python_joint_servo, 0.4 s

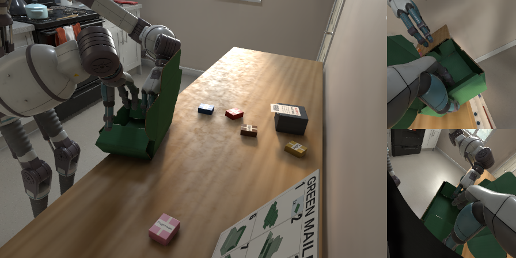R joints 53 35 -28 99 84 -98 -58, 630 -176 1005, 0 0 -100, -15 99 0, 119, tips 22 -13 152, 30 129 154, 6 130 155. L joints 56 40 -54 104 76 -66 -34, 607 57 902, 0 -1 -100, -16 99 -1, 44, tips 21 -27 155, 31 -91 156, 5 -93 156. Torso joints 537. Base. Camera 1086 -780 1416, -29 80 -52, 92 38 7
right.servo_j([0.921, 0.619, -0.495, 1.720, 1.473, -1.705, -1.005])
right.gripper.move(0.119)
right.move_thumb(0.022, -0.013, 0.152)
right.move_index(0.030, 0.129, 0.154)
right.move_middle(0.006, 0.130, 0.155)
left.servo_j([0.980, 0.693, -0.946, 1.816, 1.326, -1.161, -0.586])
left.gripper.move(0.044)
left.move_thumb(0.021, -0.027, 0.155)
left.move_index(0.031, -0.091, 0.156)
left.move_middle(0.005, -0.093, 0.156)
torso.move(0.537)
base.move(0.000, 0.000, 0.000)

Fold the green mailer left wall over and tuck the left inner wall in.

right.servo_j([0.911, 0.621, -0.489, 1.736, 1.471, -1.694, -0.993])
right.gripper.move(0.105)
right.move_thumb(0.022, -0.005, 0.153)
right.move_index(0.030, 0.117, 0.155)
right.move_middle(0.006, 0.122, 0.154)
left.servo_j([0.995, 0.678, -0.947, 1.782, 1.348, -1.174, -0.628])
left.gripper.move(0.029)
left.move_thumb(0.021, -0.033, 0.154)
left.move_index(0.031, -0.087, 0.156)
left.move_middle(0.005, -0.090, 0.156)
